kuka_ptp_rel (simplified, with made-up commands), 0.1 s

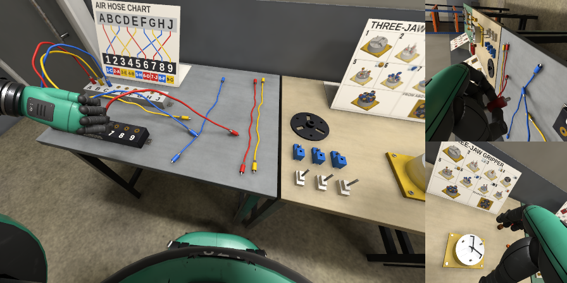R joints 71 124 -26 114 -78 88 -148, 297 -500 422, 1 0 -100, 86 -51 1, 96, tips 15 -12 123, 21 106 124, 4 106 125, -13 107 122, -28 104 102. L joints -6 44 35 127 105 -93 -105, 372 283 182, 64 -28 -71, 40 92 0, 2, tips 18 -34 106, 19 -57 107, 7 -45 63, -10 -44 55, -22 -42 51. Torso joints 251. Base. Head 5 48. Camera 127 7 473, 57 6 -82, 8 -100 -1

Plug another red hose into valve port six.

L: PTP_REL {A1 -1.01, A2 -1.99, A3 1.29, A4 0.13, A5 -2.30, A6 1.98, A7 -0.28}
L: GRIP(0.0)
